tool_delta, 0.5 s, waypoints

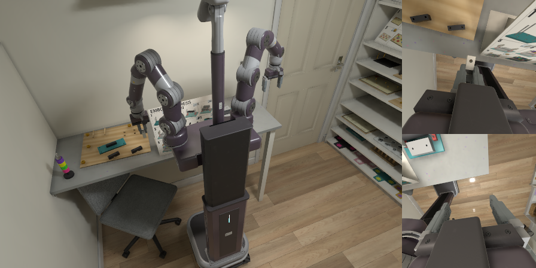R 389 763 1310, 0 100 0, 94 0 34, 94. L -377 868 1073, -3 100 8, 94 0 34, 17. Base. Camera 1094, -3 65 76, 100 5 0

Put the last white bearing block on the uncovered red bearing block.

R499502501500500500500 L499502499500500500483 B460360499
